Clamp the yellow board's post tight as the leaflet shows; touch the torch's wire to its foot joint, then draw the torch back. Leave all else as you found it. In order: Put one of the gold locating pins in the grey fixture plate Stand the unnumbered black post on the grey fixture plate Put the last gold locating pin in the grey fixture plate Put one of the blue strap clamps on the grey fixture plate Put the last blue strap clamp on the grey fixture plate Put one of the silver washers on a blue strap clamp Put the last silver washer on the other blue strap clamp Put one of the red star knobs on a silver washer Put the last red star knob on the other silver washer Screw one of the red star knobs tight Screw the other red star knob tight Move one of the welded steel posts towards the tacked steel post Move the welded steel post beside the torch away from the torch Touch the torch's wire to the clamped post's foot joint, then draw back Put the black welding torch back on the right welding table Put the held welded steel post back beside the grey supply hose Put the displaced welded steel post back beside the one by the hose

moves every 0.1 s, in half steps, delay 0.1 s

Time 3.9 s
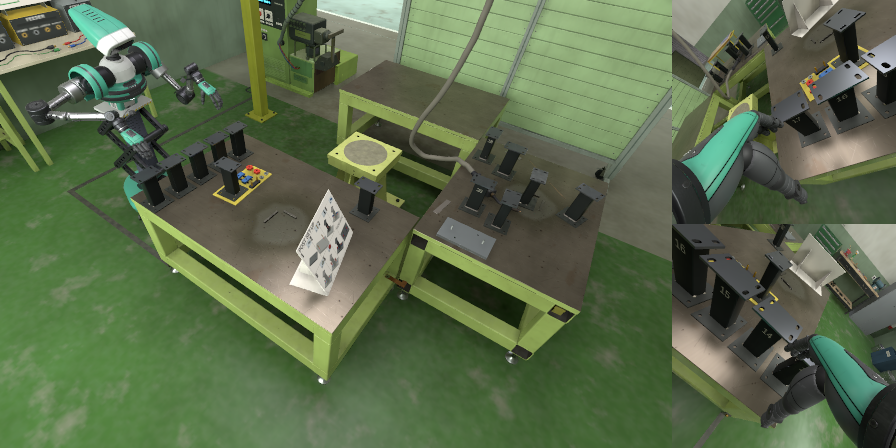C546 R255795658500600500590500457096t515488623i521606624m504606625r487607622l472604602e148742659 L324779764500600500410500543096t515512623i521394624m504394625r487393622l472396602e267793819

hold
R501500503
R502500508505502499500
R508498518515506495500
R513496529524508491500
R520494542533512487500
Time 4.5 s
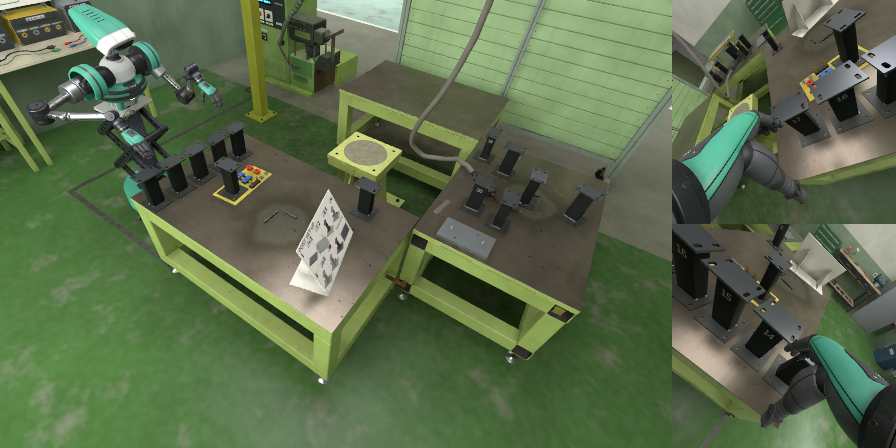C546 R255795660501600504590501455096t515488623i521606624m504606625r487607622l472604602e148743659 L324779764500600500410500543096t515512623i521394624m504394625r487393622l472396602e267793819

R524490553544516484500
R532484565556522484500e504502498
R537474572566526483500
R541462577576530481500
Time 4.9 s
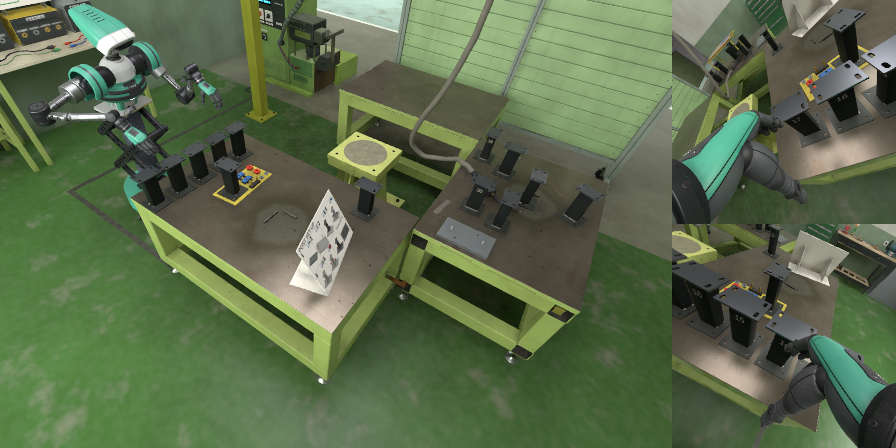C546 R261793671513594532584506447096t515488623i521606624m504606625r487607622l472604602e148744658 L324779764500600500410500543096t515512623i521394624m504394625r487393622l472396602e267793819

R542452580586534483500
R544436576597538484500e510506499
R546422568605542489500e511502497
R549412556616544496500e514504496
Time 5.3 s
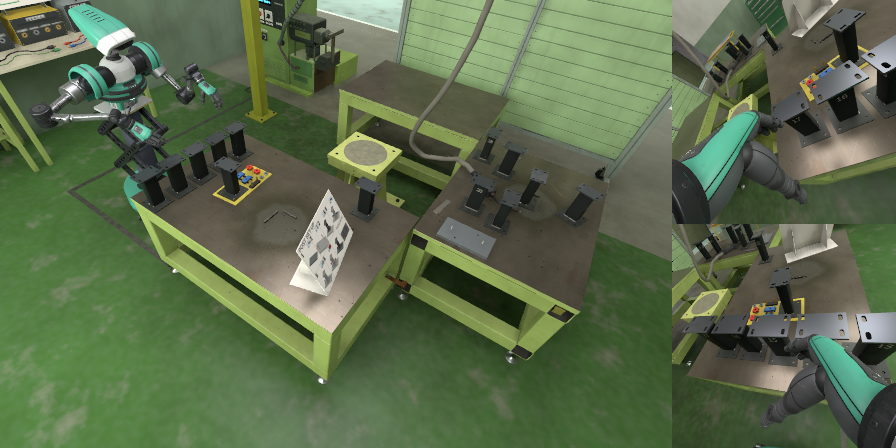C546 R271780690538553576571536439096t515488623i521606624m504606625r487607622l472604602e151746658 L324779764500600500410500543096t515512623i521394624m504394625r487393622l472396602e267793819

R548406541625544501500e514504496
R549402524633544506500e518506497
R547404502639546511500e518506497
R547416483645544517500e516506496
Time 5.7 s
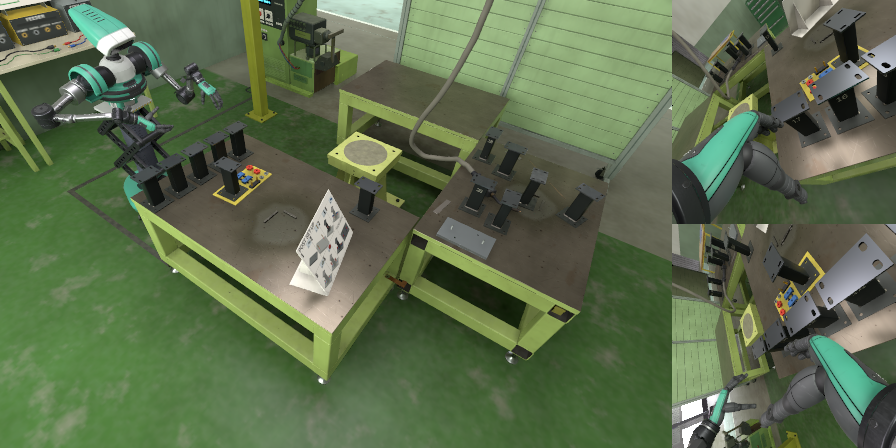C546 R282758697563483576555579472096t515488623i521606624m504606625r487607622l472604602e154747657 L324779764500600500410500543096t515512623i521394624m504394625r487393622l472396602e267793819

R544430468649542522500e521504496
R541452452653540527500e521502496
R539476444658538531500
R536500442658538534500
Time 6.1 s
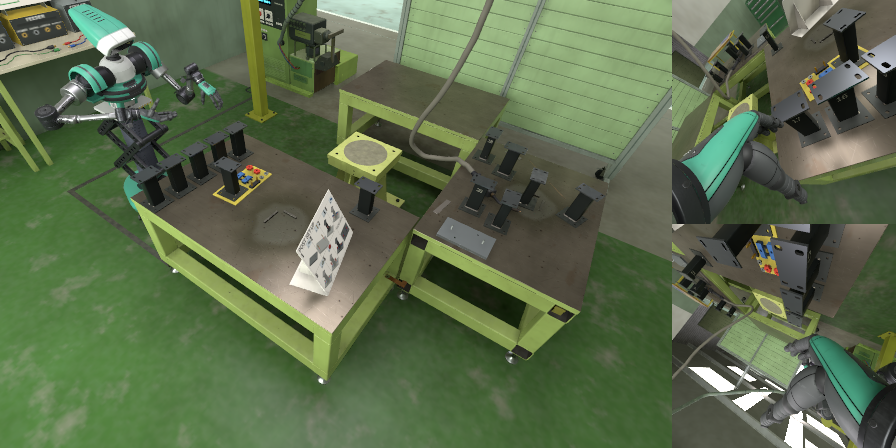C546 R292744687584447511543577547096t515488623i521606624m504606625r487607622l472604602e158748656 L324779764500600500410500543096t515512623i521394624m504394625r487393622l472396602e267793819

R528522447656538535500
R523540453651538534500e525496496
R513556461645540533500e521494496
R504558470636544533500e523488497
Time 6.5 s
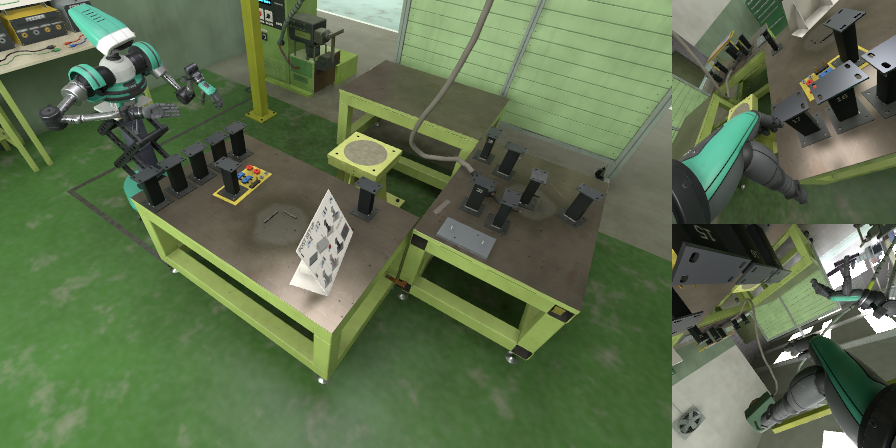C546 R298751674586494450551510585096t515488623i521606624m504606625r487607622l472604602e163747656 L324779764500600500410500543096t515512623i521394624m504394625r487393622l472396602e267793819

R496560479624546533500e523488497
R488552484609546531500e520486498
R482546492595546532500e520486498
R477534496581544531500e515484497
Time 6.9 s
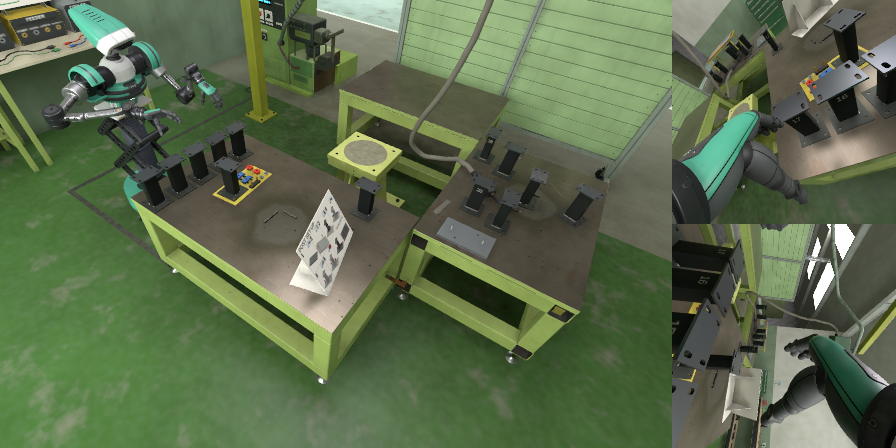C546 R296766670562557447578464552096t515488623i521606624m504606625r487607622l472604602e167744655 L324779764500600500410500543096t515512623i521394624m504394625r487393622l472396602e267793819

R472524505568538530500e513484498
R467514509556534530500e510484499
R466506515547528530500
R464502518540522530500
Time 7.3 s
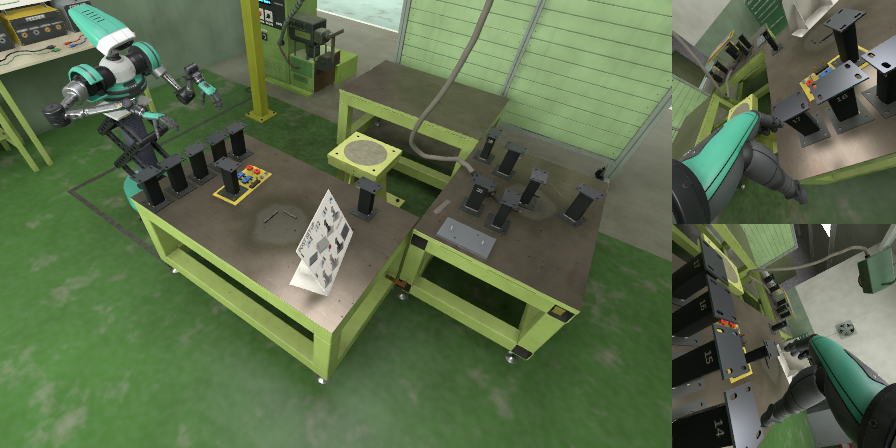C546 R289771672535588468594467512096t515488623i521606624m504606625r487607622l472604602e169741655 L324779764500600500410500543096t515512623i521394624m504394625r487393622l472396602e267792819

R464498523534518529500
R465492524531514527500
R467490525525510524500
R471490522520506521500
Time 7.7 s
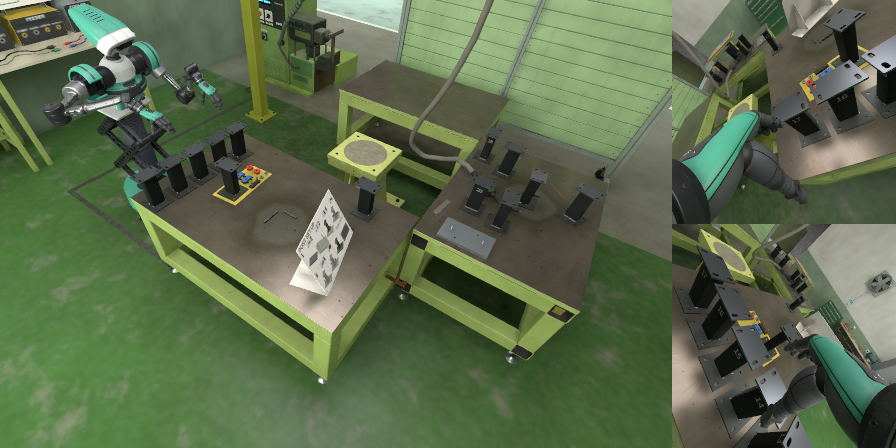C546 R281771677514598487599485494096t515488623i521606624m504606625r487607622l472604602e171740655 L324779764500600500410500543096t515512623i521394624m504394625r487393622l472396602e267793819

R474490522517504519500
R478492517514502515500
R483492513510502510500e498490499
R489496507506500506500
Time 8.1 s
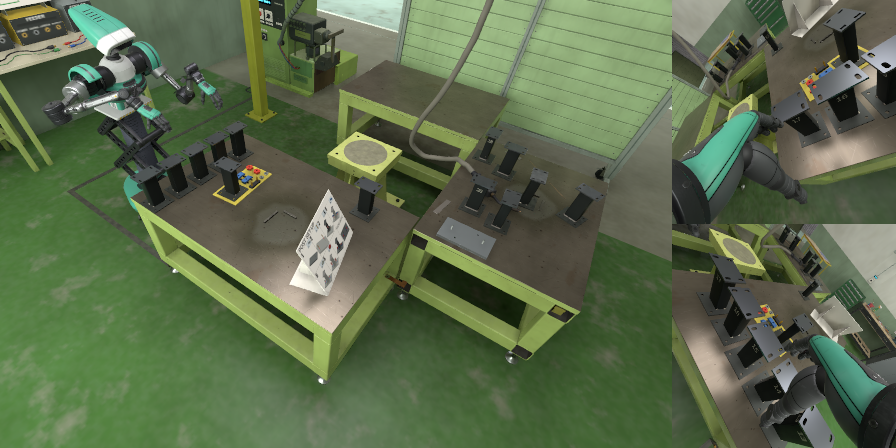C546 R275770681502600498600498491096t515488623i521606624m504606625r487607622l472604602e172738655 L324779764500600500410500543096t515512623i521394624m504394625r487393622l472396602e267793819

R495496504502500504500
hold
hold
hold
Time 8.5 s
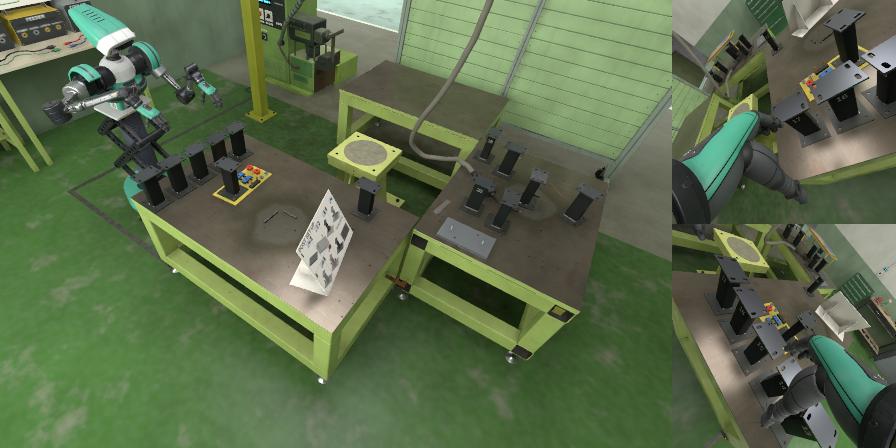C546 R274769682500600500600500491096t515488623i521606624m504606625r487607622l472604602e172738655 L324779764500600500410500543096t515512623i521394624m504394625r487393622l472396602e267793819

L500498500
R497498501
Re500504500 Le506504497
L499498502
R500500500e504516498 Le514514492
Re506520497 L500494500e519514488
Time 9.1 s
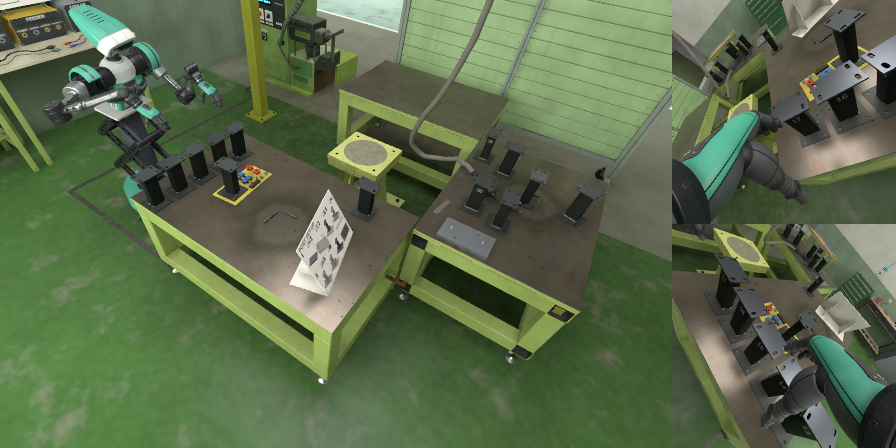C546 R274769682500600500600500491096t515488623i521606624m504606625r487607622l472604602e172738655 L324779764500600500410500543096t515512623i521394624m504394625r487393622l472396602e268793819

R500500500e509528496 Le522520485
Re509526496 Le530512496
Re510528494 Le549502531
Re512530495 Le563488555
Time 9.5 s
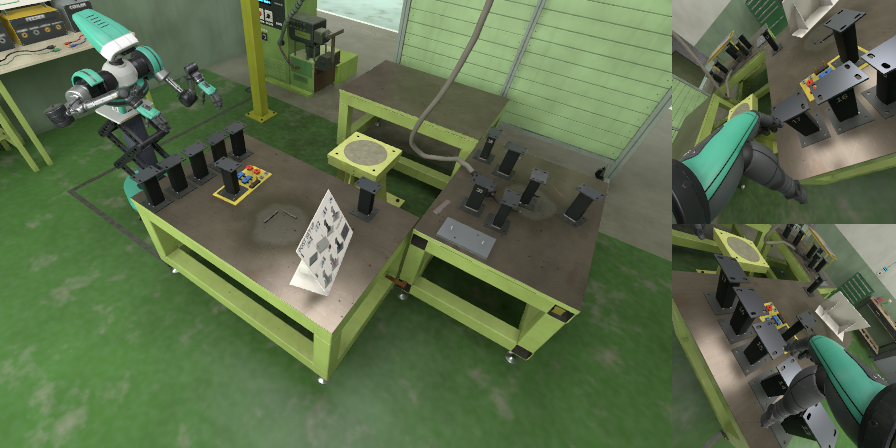C546 R274769682500600500600500491096t515488623i521606624m504606625r487607622l472604602e173743654 L324778764500600500410500543096t515512623i521394624m504394625r487393622l472396602e272796817

Re513532494 Le565482559
Re515532495 Le559482550
Re517534494 Le552484542
Re517532494 Le545484533
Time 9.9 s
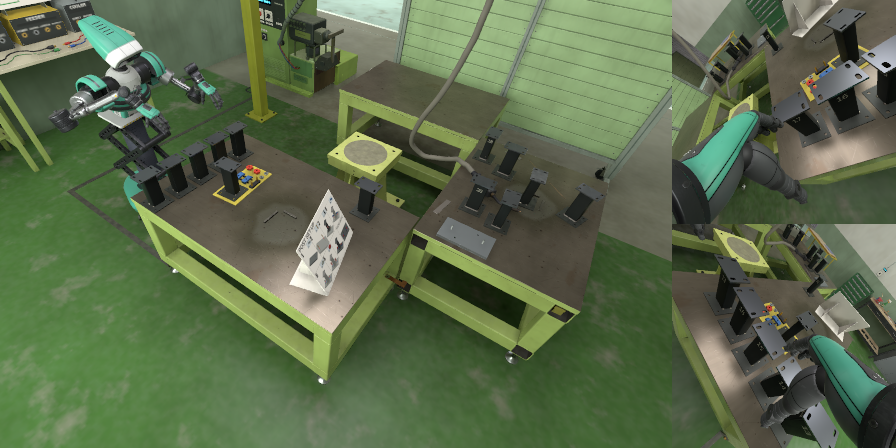C546 R274769682500600500600500491096t515488623i521606624m504606625r487607622l472604602e176749653 L324779764500600500410500543096t515512623i521394624m504394625r487393622l472396602e284794827

Re517532494 Le539486525
Re517530494 Le535490520
Re516528496 Le529492517
Re516524496 L500500500e524494514
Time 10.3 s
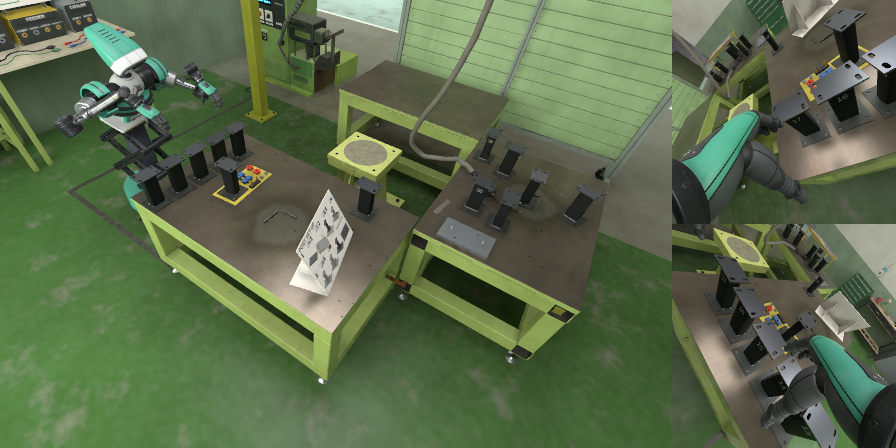C546 R274769682500600500600500491096t515488623i521606624m504606625r487607622l472604602e179756652 L324778764500600500410500543096t515512623i521394624m504394625r487393622l472396602e292791833

R500500500e514520496 L500500500e519494511
Re511518497 Le514496508
R500502500 L499500502
Re505508499 Le507500504
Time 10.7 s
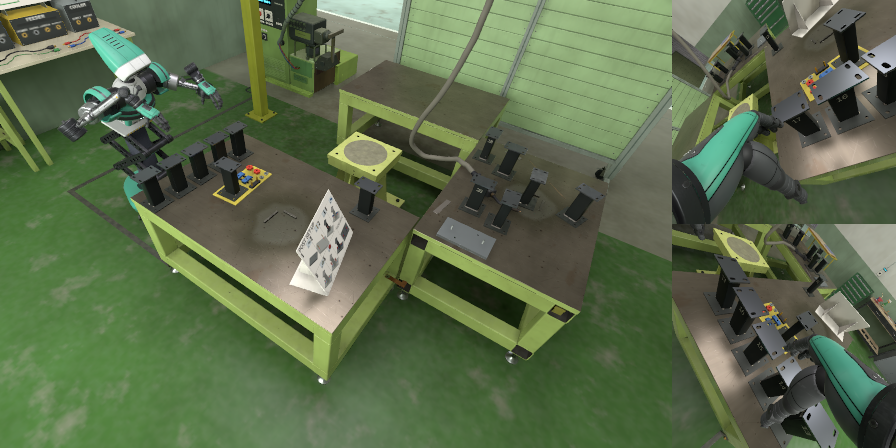C546 R274769682500600500600500491096t515488623i521606624m504606625r487607622l472604602e182760651 L324778764500600500410500543096t515512623i521394624m504394625r487393622l472396602e296790835

hold
hold
hold
hold
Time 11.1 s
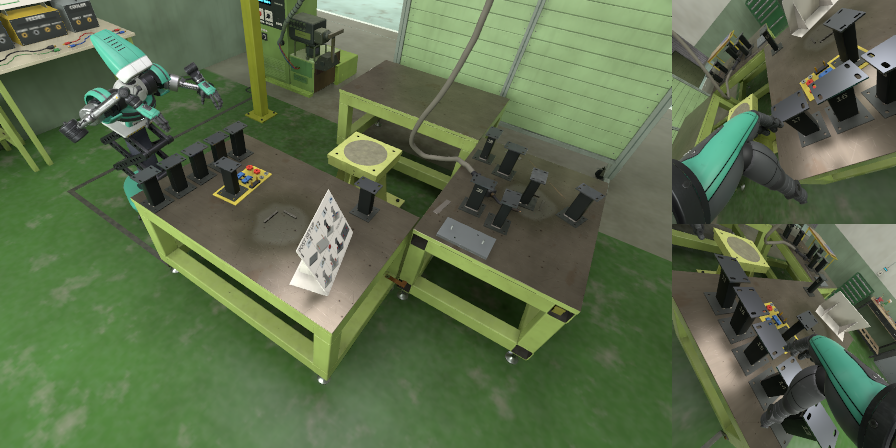C546 R274769682500600500600500491096t515488623i521606624m504606625r487607622l472604602e183761651 L324778764500600500410500543096t515512623i521394624m504394625r487393622l472396602e297789835

L500502500
hold
B501500499
B506500497
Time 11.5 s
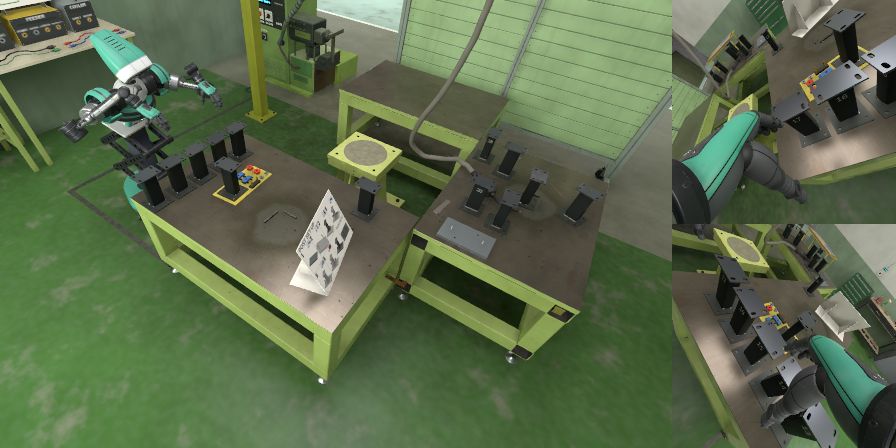C546 R274769682500600500600500491096t515488623i521606624m504606625r487607622l472604602e183761651 L324779764500600500410500543096t515512623i521394624m504394625r487393622l472396602e297789835

B512499494
R503502499 B518498491
B524497488
B529497485
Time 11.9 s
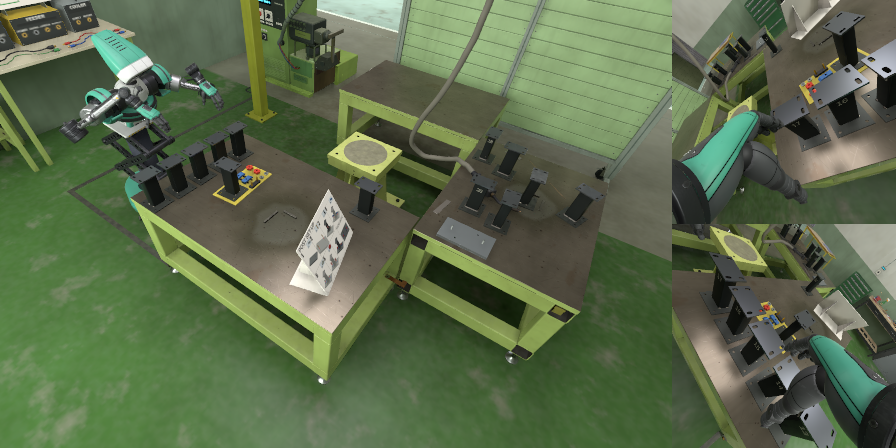C546 R277769678500600500599500489096t515488623i521606624m504606625r487607622l472604602e185761647 L328779759500600500411500545096t515512623i521394624m504394625r487393622l472396602e304790829

B533497483
B536497482
B539497481
B539496480
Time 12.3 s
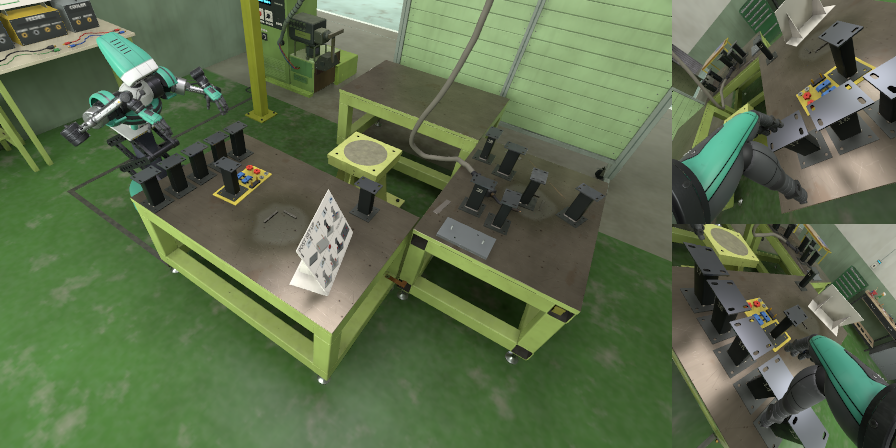C546 R282769668500600500599500485096t515488623i521606624m504606625r487607622l472604602e189761642 L337778747500600500412500548096t515512623i521394624m504394625r487393622l472396602e315789819

B539496479
B537496480
B535497482
B531497485
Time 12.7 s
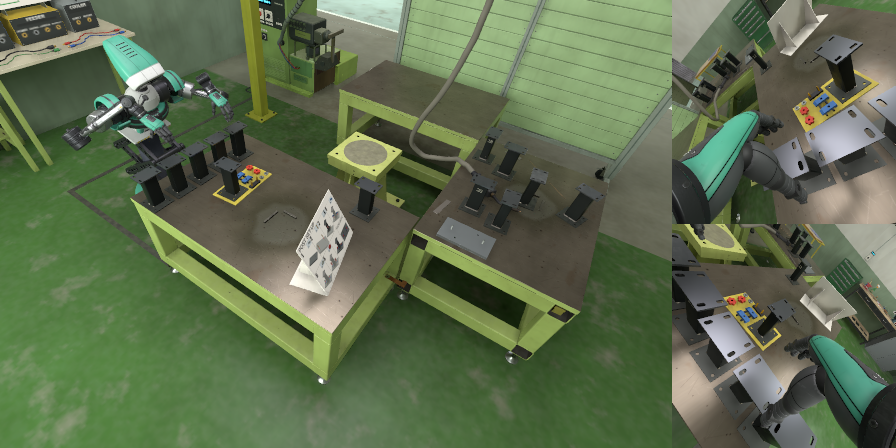C546 R290769653500600500598500479096t515488623i521606624m504606625r487607622l472604602e196761632 L349779728500600500416500554096t515512623i521394624m504394625r487393622l472396602e333789800

B527498487
B521498489
B515499492
B508499496
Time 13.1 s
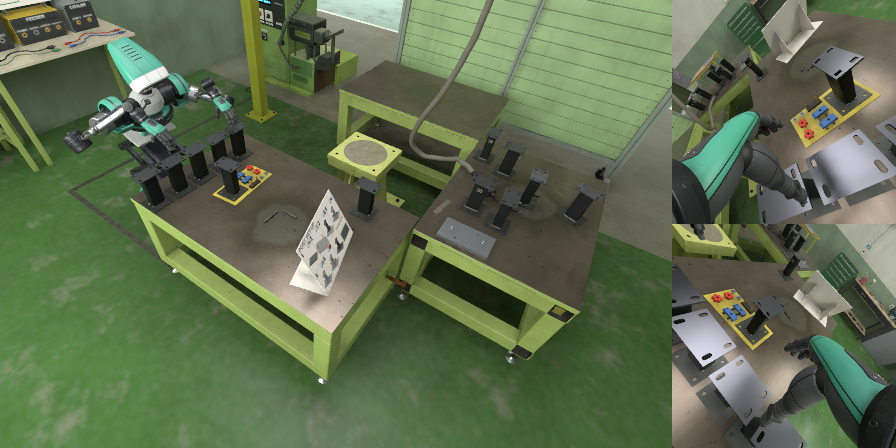C546 R294770645500600500597500475096t515488623i521606624m504606625r487607622l472604602e198761628 L355779718500600500417500556096t515512623i521394624m504394625r487393622l472396602e340789792

hold
hold
hold
hold
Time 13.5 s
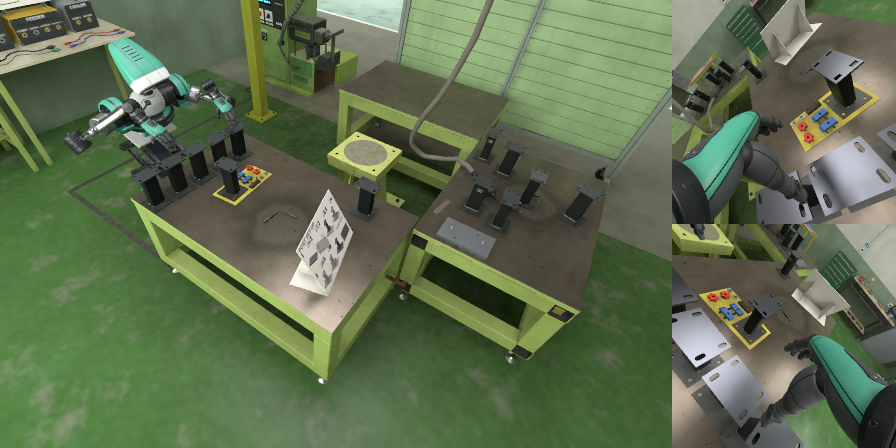C546 R294769643500600500597500475096t515488623i521606624m504606625r487607622l472604602e199761626 L356778716500600500418500557096t515512623i521394624m504394625r487393622l472396602e342789790

hold
Le504486514
Le509462536
L499498502e511442553
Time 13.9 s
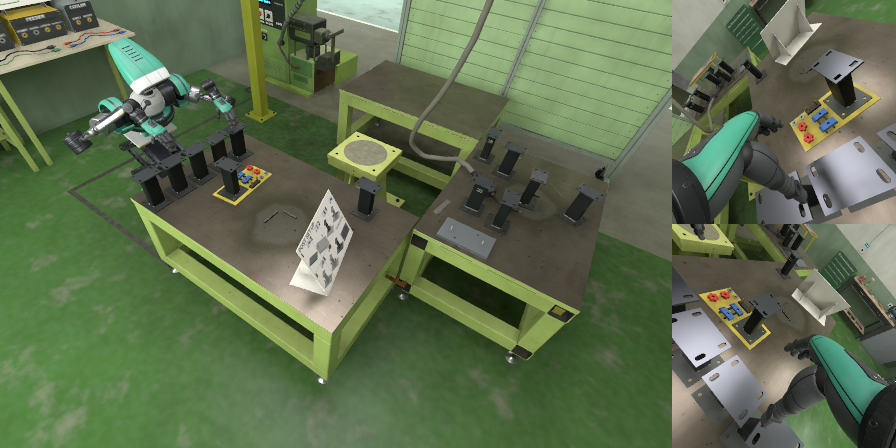C546 R294769643500600500597500475096t515488623i521606624m504606625r487607622l472604602e199761626 L356779716500600500418500557096t515512623i521394624m504394625r487393622l472396602e342789791

Le507434555
Le502432552
Le498434547
Le496436544
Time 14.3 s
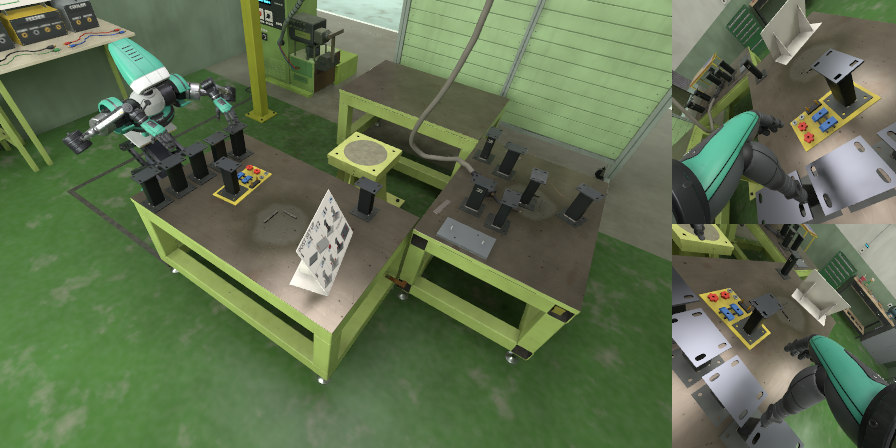C546 R294769643500600500597500475096t515488623i521606624m504606625r487607622l472604602e199761627 L356779716500600500418500557096t515512623i521394624m504394625r487393622l472396602e343776801

Le493438535
Le491440532
Le488442528
Le486442524
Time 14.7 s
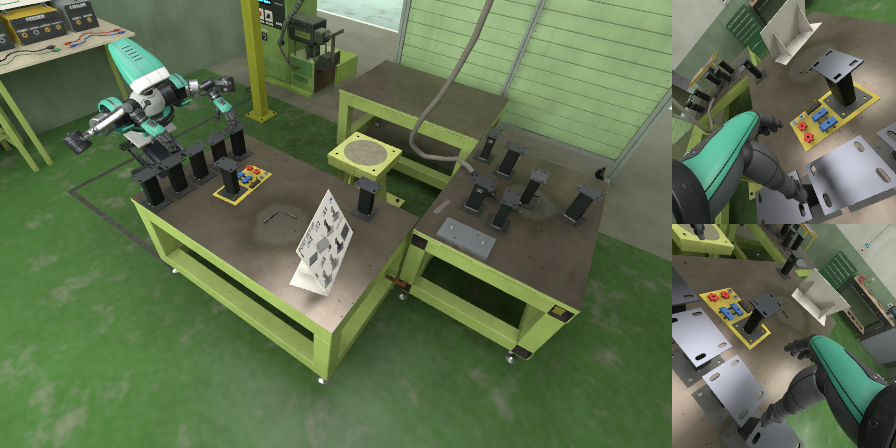C546 R294769643500600500597500475096t515488623i521606624m504606625r487607622l472604602e199761626 L356779716500600500418500557096t515512623i521394624m504394625r487393622l472396602e342764808

Le484442523
Re500500500 Le483446518
Le481448517
Le480448514
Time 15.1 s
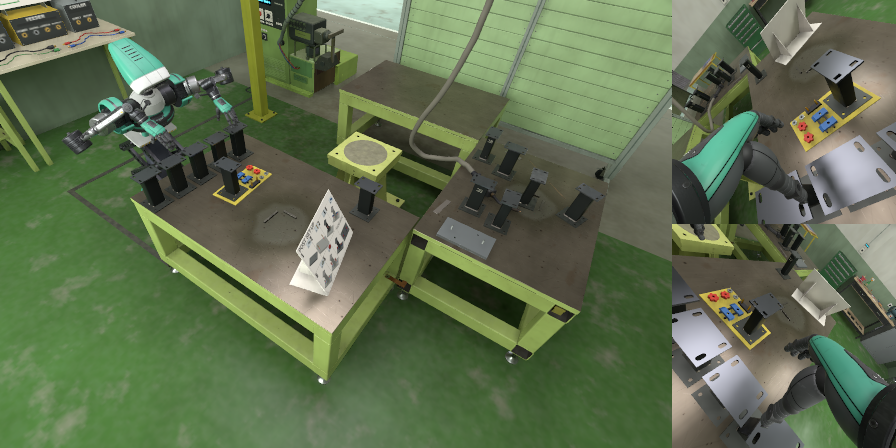C546 R294769643500600500597500475096t515488623i521606624m504606625r487607622l472604602e199761627 L356779716500600500418500557096t515512623i521394624m504394625r487393622l472396602e339752813

Le478446510
Le474442508
Le475450507
hold
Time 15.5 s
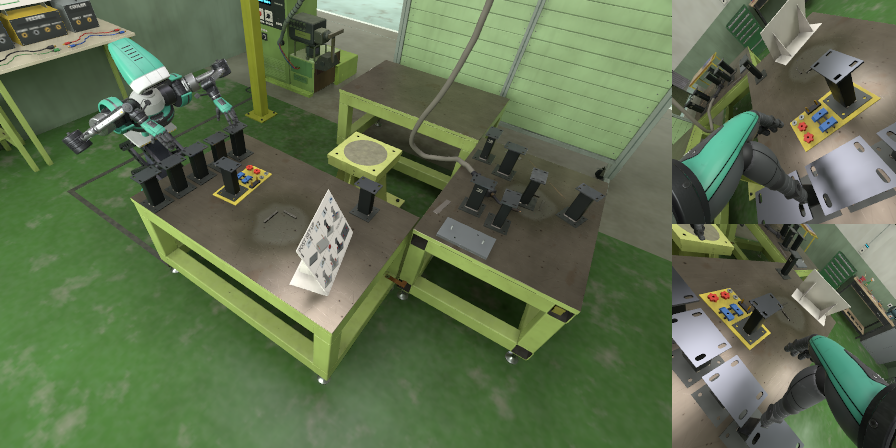C546 R294769643500600500597500475096t515488623i521606624m504606625r487607622l472604602e199761626 L356779716500600500418500557096t515512623i521394624m504394625r487393622l472396602e333739816

hold
hold
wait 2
Li501500500r500505501
Lm501500500r500528499l501515506
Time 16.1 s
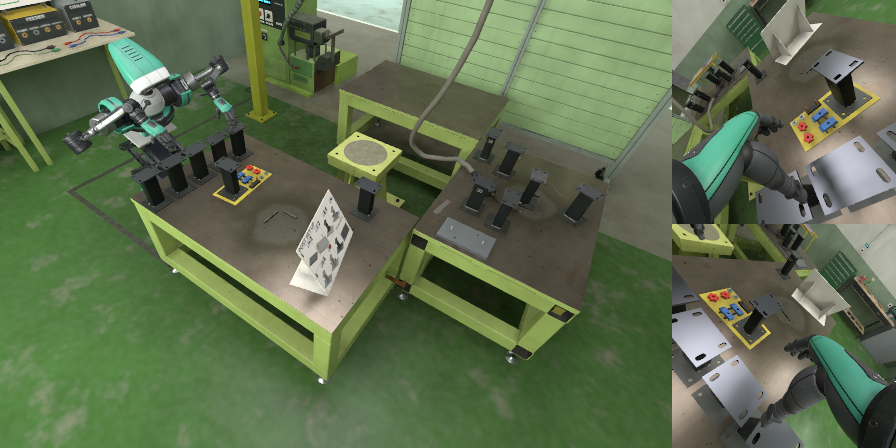C546 R294769643500600500597500475096t515488623i521606624m504606625r487607622l472604602e199761627 L356779716500600500418500557096t515512623i521394624m504394625r487393622l472396602e333738816

Li502500500m502500500r501560478l505546502
Lr502559452l507563478
Lr504534447l506547454
Ll504519457
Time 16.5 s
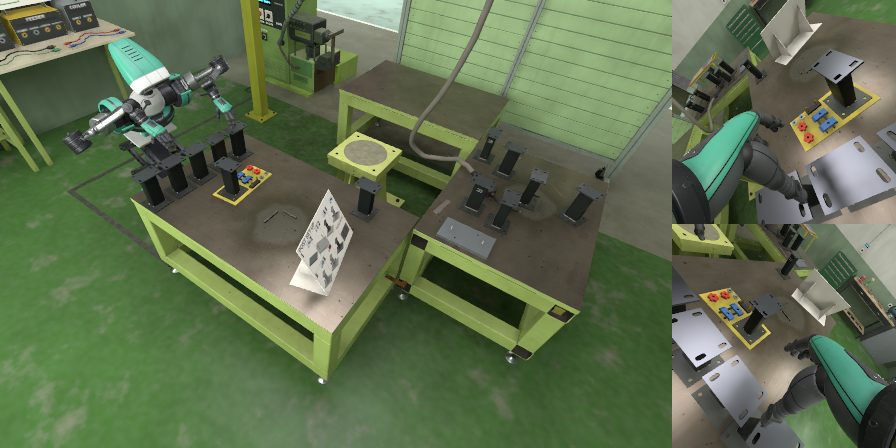C546 R294769643500600500597500475096t515488623i521606624m504606625r487607622l472604602e199761626 L356779716500600500418500557096t515512623i523395624m506394625r488452600l475442604e333738816

Lr500500488l500500479
Ll500498495
L507506492t500496501i501507501m500504500l500500497
L524520475498504499500t500490501i501513501m500510500e507498481
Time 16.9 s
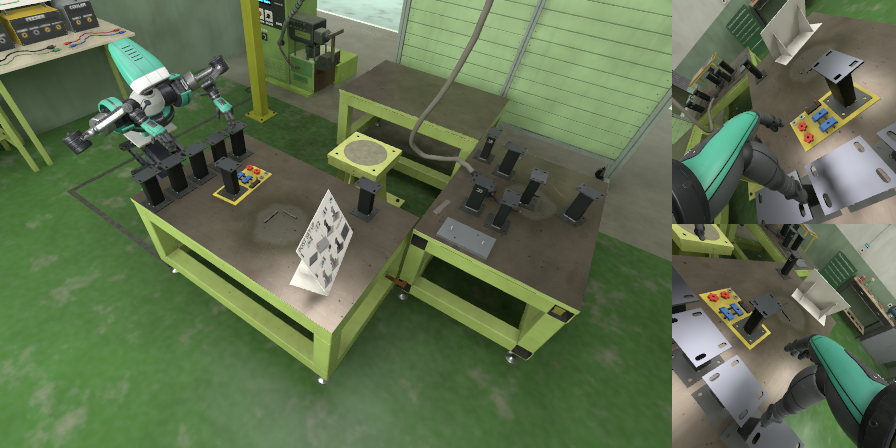C546 R294769643500600500597500475096t515488623i521606624m504606625r487607622l472604602e199761626 L356779716500600500418500557096t515512623i523395624m506394625r490460567l478460562e333738815

L544538456498506496500t500489501i500514501m500512500e513500466
L561554438496508495500t500487500i500512500m500512500e519506451
L569564429496508495500t500488500i500511500m500512500e523514440
L576570424494508494500t500487500i500511500m500512500e526522427
